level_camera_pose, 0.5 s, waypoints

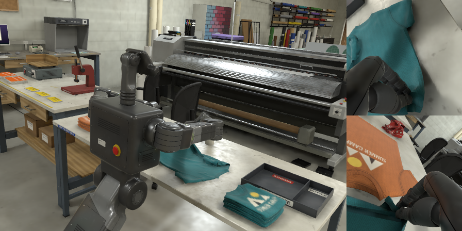R 125 703 1759, -13 95 27, -43 -30 85, 0, tips 15 42 126, 20 55 127, 2 48 126, -12 47 122, -27 49 109. L -50 706 1568, -19 97 12, -82 -23 52, 0, tips 13 -41 125, 17 -54 126, 4 -52 125, -13 -47 122, -28 -49 109. Base. Camera 778, 2 31 95, 100 -6 0
R531676690487595527457470585000t500500500i500500500m500500500r500500500l500500500 L488677642481597512418477552000t500500500i500500500m500500500r500500500l500500500 B500500500

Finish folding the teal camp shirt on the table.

R530677691487595527458470585001t504534484i499479491m503491495l499500500 L486678643479597513418475552000t505470485i503519492m501508496
